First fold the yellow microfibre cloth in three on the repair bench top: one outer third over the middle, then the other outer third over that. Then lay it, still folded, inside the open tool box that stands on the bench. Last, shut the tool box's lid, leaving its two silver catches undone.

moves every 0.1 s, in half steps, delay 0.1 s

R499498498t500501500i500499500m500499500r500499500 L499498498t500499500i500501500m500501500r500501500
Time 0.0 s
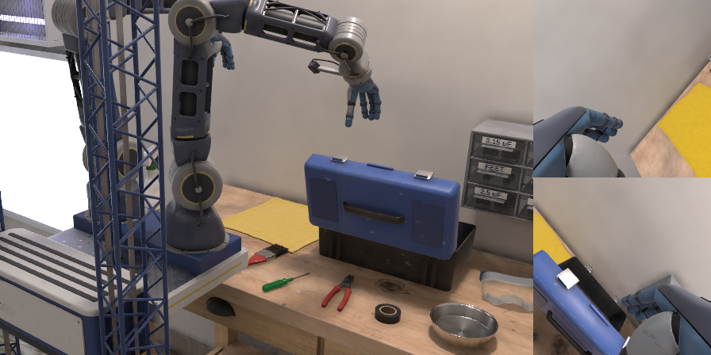C519 R551581589500600500556500583081t513490603i518589604m503590605r489590602e459527575 L465568677500600500444500417081t513510603i518411604m503411605r489410602e391528600

R495502504t500512501i500488501m500488500r500488500 L499502498t500489501i500512501m500512500r500512500
R493508514t500511501i500486501 L500508500499500498500i500514501
R490516528497500500500t500514501i500487501m500488500r500489500 L501518504496502498500t500486501i500513501m500512500r500512500
R484524543494500500500t500512500i500489500m500488500r500489500 L504526507495502497500t500488500i500511500m500512500r500512500
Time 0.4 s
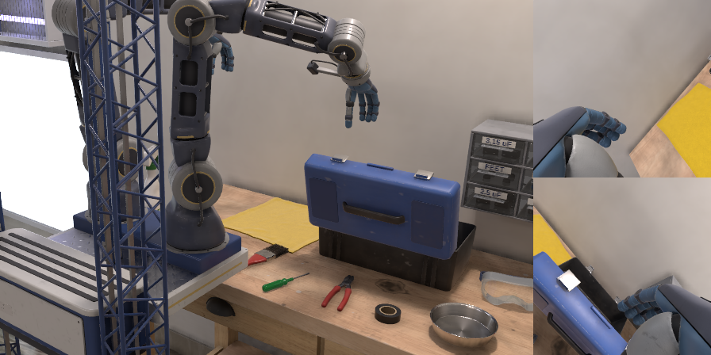C519 R550583591500600499556501583066t513500604i518577605m503579605r489579602e459527575 L465569678500600499444499417066t513501604i518423605m503421605r489420602e391528600

R476532561494500500500t500512500i500489500m500488500r500488500 L506536510495502497500t500488500i500511500m500512500r500512500
R472542575492500499500t500512500i500490500m500488500r500488500 L508546512492502497500t500488500i500510500m500512500r500512500
R470548587492500499500t500504500i500499500m500499500r500494500 L508552515490502495500t500495500i500501500m500501500r500506500
R468550591492500499500t501516498i500492499m500496499r500494500 L509556516490504495500t501483497i500508499m500504499r500505500
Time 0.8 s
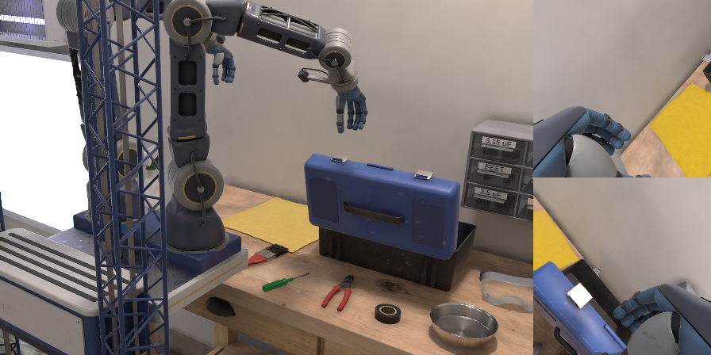C519 R546591605500600494556505583040t513513605i518565606m503566605r490566602e455527575 L467578680503600493443496418040t513487605i518435606m503434605r490434602e393528603

R467552593490500501500t500503500i500497500m500496500 L510556515490504495500t500497500i500503500m500504500r500503500
R467552593490500501500t500505499i500495499m500497499r500497500 L510556515490504495500t500496499i500505499m500503499
R468552591492500499500t501515496i500489498m500492499 L509556516490502495500t501486497i500511498m500508499
R468552591492500499500t500497500i500501500m500499500 L509558516490502495500t500503500i500499500m500501500
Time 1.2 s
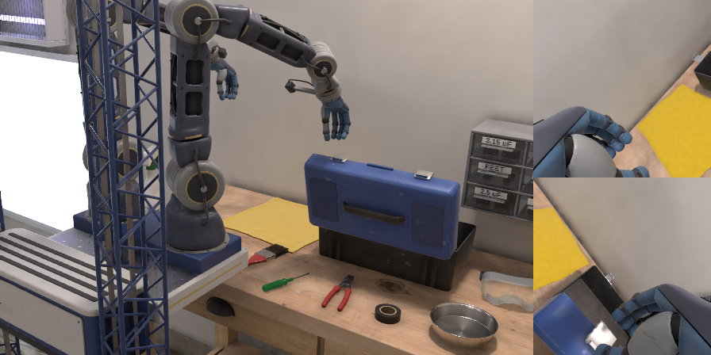C519 R539602626500599486556511582029t513520604i518561605m503563605r490562602e456526577 L470590684506599486440492420029t513480604i518439605m503437605r490438602e397527610

R469556586493500501500 L509562516490502495500
R469560577496502501500i500506501m500502501 L507566518492500497500t499510502i500494501
R472568565500504503500 L506576519494496500500
R474574555504506502500 L503584521498492501500
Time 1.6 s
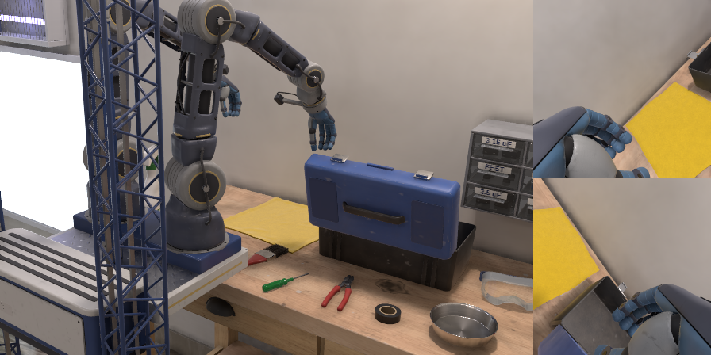C519 R533615643499598482556516581031t513518604i518561605m503562605r490562602e464527583 L472605688508598479440488421031t513482604i518439605m503438605r490438602e402527618

R476580542507508502500 L503592524501488502500
R475584532510508502500 L501598526504486505500
R477588525511510504500 L500604527505484506500
R479588524511510504500 L500606527505484506500
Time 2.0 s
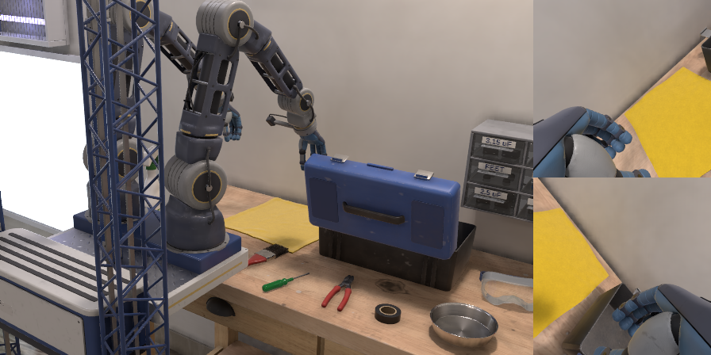C519 R529631652497599486560513579032t513517604i518561605m503562605r490562602e473529591 L472623693507598480446487417032t513483605i518439605m503438605r490438602e411528629

R479590521511508504500 L500606524505484506500
R479592518513506502500 L497606521507482505500
R481592514511502498500 L496606514510482505500
R481592511510498496500 L495608507512482505500
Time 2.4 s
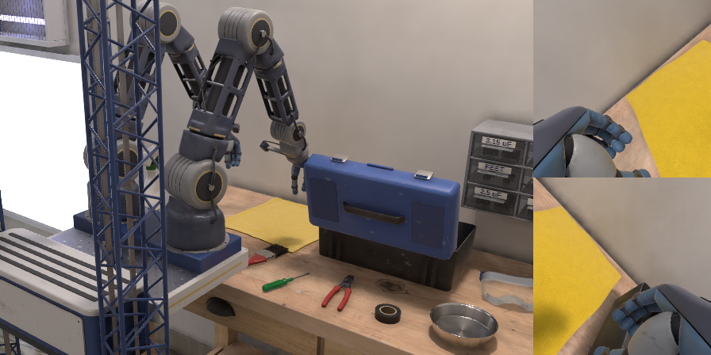C519 R524653658493600496565507576032t513517604i518561605m503562605r490562602e484534603 L472649699505599486459489409032t513483605i518439605m503438605r490438602e426534642

R484592506509494495500 L493606498515482505500
R487590501508490491500 L489602491517482504500
R489578496508486491500 L489590488517484504500
R490566495506488492500 L491576489515486502500
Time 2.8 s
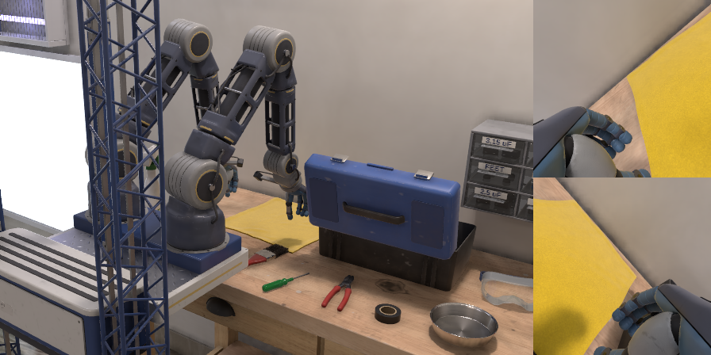C519 R521673659499600501560500580032t513517604i518561605m503562605r490562602e498546616 L471671699503600497471498404032t513483605i518439605m503438605r490438602e445546650

R492548497505490493500 L494554490513490502500
R495532497503494495500 L495536491508492501500
R497518497502496496500 L496520495506496500500
L497508497
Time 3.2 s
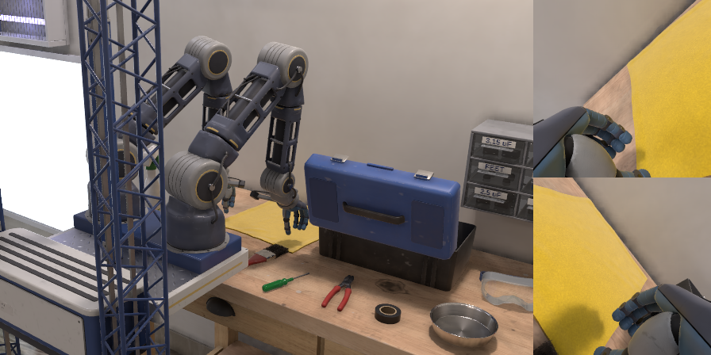C519 R520682659503600504555495583032t513517604i518561605m503562605r490562602e507556623 L470682698501600505478505402032t513483605i518439605m503438605r490438602e458557653

hold
hold
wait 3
R497496500
hold
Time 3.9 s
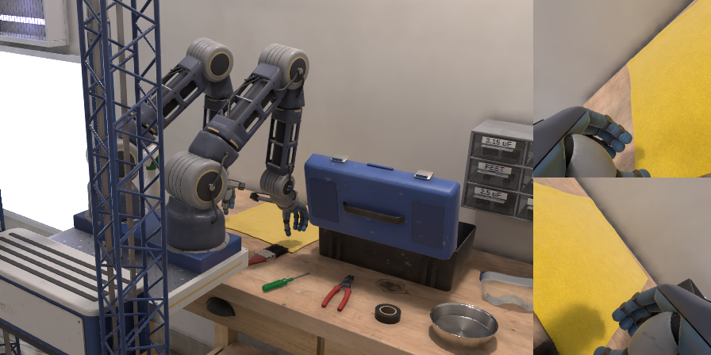C519 R520683659503600504555495584032t513517604i518561605m503562605r490562602e507557624 L470683698501600506478506403032t513483605i518439605m503438605r490438602e459559653

hold
R499500498
R499510498 L499508498
R499522498 L499522498
R498536501 L498538501
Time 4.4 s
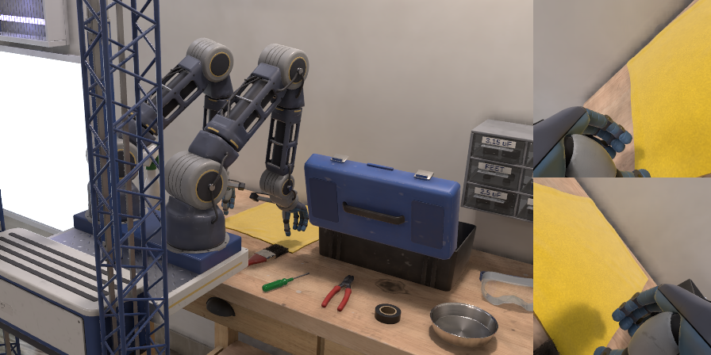C519 R520684659503600504555495584032t513517604i518561605m503562605r490562602e508558624 L470684698501600506478506403032t513483605i518439605m503438605r490438602e459559654

R497546503 L497544503
R498542501 L497542503
R500532500 L498532501
R499520498 L500520500500500500500
